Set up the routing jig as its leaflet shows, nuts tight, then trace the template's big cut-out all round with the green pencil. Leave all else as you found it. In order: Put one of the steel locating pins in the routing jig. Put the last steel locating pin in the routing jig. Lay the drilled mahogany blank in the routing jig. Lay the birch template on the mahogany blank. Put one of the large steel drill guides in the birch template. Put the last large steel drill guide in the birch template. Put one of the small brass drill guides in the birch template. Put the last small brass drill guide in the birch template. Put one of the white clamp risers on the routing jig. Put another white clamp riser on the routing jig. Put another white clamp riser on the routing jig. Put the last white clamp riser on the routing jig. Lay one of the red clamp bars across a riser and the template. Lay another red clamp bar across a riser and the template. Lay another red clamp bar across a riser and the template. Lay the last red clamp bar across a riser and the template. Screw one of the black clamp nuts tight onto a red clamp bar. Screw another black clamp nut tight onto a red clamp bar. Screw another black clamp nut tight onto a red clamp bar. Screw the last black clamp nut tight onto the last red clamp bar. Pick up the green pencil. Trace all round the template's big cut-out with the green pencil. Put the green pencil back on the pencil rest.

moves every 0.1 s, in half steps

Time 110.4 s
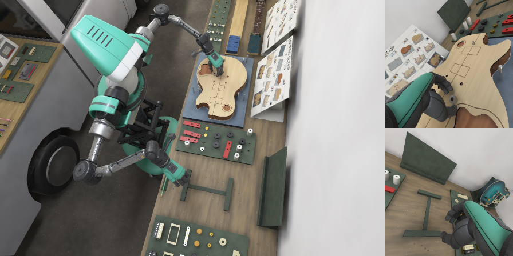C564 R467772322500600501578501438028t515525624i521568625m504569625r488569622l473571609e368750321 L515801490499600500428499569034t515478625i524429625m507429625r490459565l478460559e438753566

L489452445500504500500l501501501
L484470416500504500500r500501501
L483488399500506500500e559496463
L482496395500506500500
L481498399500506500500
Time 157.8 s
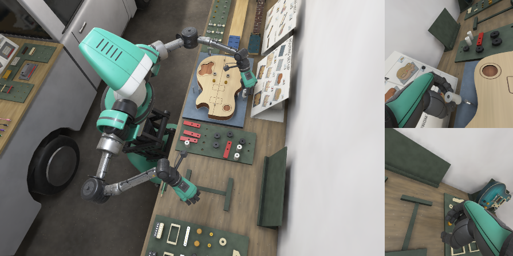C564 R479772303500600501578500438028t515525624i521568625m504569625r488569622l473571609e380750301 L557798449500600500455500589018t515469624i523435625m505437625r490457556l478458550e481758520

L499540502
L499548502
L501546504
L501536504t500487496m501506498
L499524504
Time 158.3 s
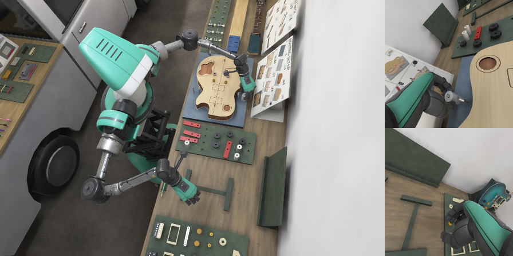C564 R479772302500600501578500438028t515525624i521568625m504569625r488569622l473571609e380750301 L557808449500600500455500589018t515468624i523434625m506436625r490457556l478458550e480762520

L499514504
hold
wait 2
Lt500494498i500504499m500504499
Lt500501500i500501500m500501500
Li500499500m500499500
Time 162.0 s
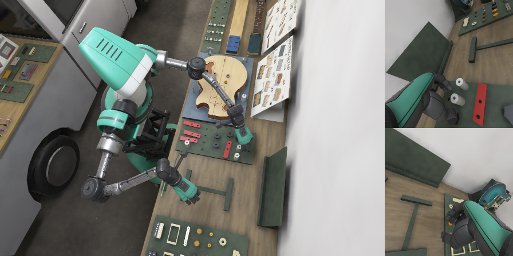C564 R480772303500600500578500438028t515525624i521568625m504569625r488569622l473571609e380750301 L543805370500600500455499589040t515481624i524426625m507425625r490460566l479461559e489758463

hold
L501514498
L499532496
L499536496
L501528498
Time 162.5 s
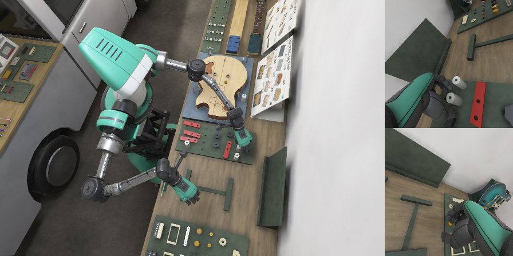C564 R479772303500600500578500438028t515525624i521568625m504569625r488569622l473571609e380750301 L543811369500600500455500589040t515481624i524426625m507425625r490460566l479461559e489760462

L500514500
hold
hold
L500500500t500497500i500501500m500503500
Lt500495500i500504500m500505500
L500498500
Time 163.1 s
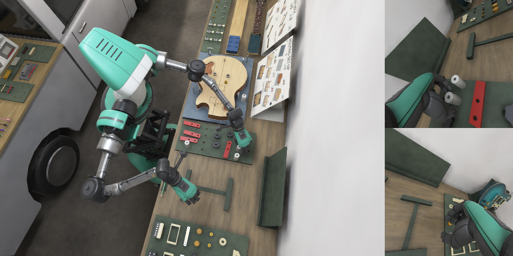C564 R479772303500600500578500438028t515525624i521568625m504569625r488569622l473571609e380750301 L543812369500600500455500589034t515477624i524428625m507429625r490460566l479461559e489762462

Lt500496500i500504500m500505500
Lt500496500i500504500m500505500
Lt500496500m500505500
Lt500496500i500503500m500505500
Lt500496500i500503500m500505500
Lt500496500i500503500m500505500
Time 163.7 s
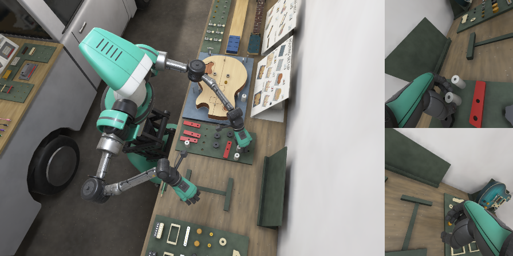C564 R479772303500600500578500438028t515525624i521568625m504569625r488569622l473571609e380750301 L543812369500600500455500589022t515472625i524434625m507436626r490460566l479461559e489761462

Lt500501500i500503501m500499500
Lt500501500i500503501
Li500504500m500499499
Li500504500
Lt501493499i500503499m500503499
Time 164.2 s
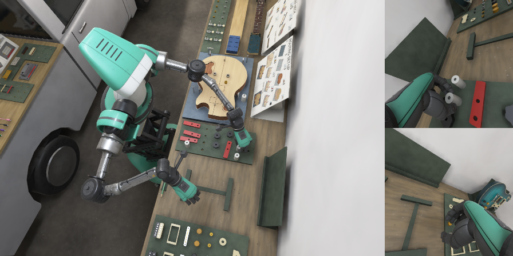C564 R479772303500600500578500438028t515525624i521568625m504569625r488569622l473571609e380750301 L543812369500600500455500589022t515473625i524437626m507436625r490460566l479461559e489761462

Lt501489498i499504499m500505499r500500497l500500498
Lt501491498i499503499m500504499l501500497
Lt501491498i499505499
Lt501490497i499506498m499504498r500500497l501499497
Lt501489497m499505498
Lr500500497l500500498
Lr500500497l500500498
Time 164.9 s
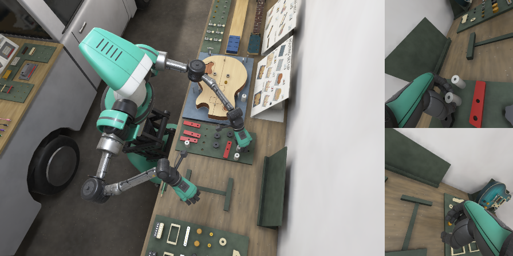C564 R479772303500600500578500438028t515525624i521568625m504569625r488569622l473571609e380750301 L543812369500600500455500589019t515471624i524437626m506437625r491460561l479461555e489761462

Ll500500498
hold
L500496500r499499498l500499498
L500482500
L499464502
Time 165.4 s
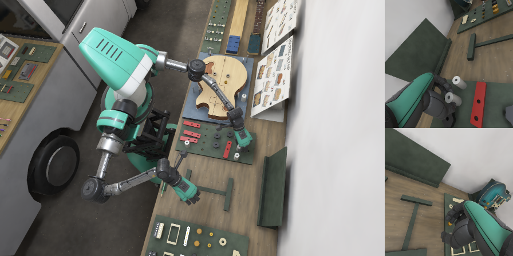C564 R479772303500600500578500438028t515525624i521568625m504569625r488569622l473571609e380750301 L543811369500600500455500589019t515471624i524437626m506437625r490459557l479460552e489761462

L499436504
L498412506t500489497r500499499l500499499e506454508
L502406523e508450521
L508416546500498500500
L514446573500494500500t501489497i499506498r500498499l500499500
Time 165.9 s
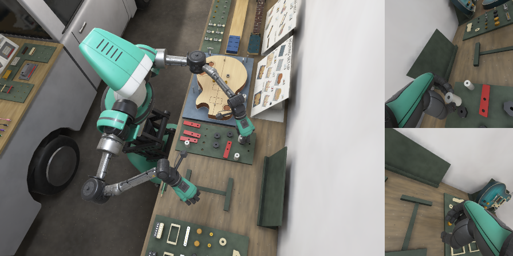C564 R479772302500600501578500438028t515525624i521568625m504569625r488569622l473571609e381750301 L544788376501600500454500589018t514471624i524437626m506437625r490459556l478459551e491751468

L516478596500494500500t502487497i499507498m500506498
L520494606499494502500t502486496i499508498
L522498606499494502500t502485496m500507498e497502589
L521498608502494501500e492498587
L518496609502492501500e486502583
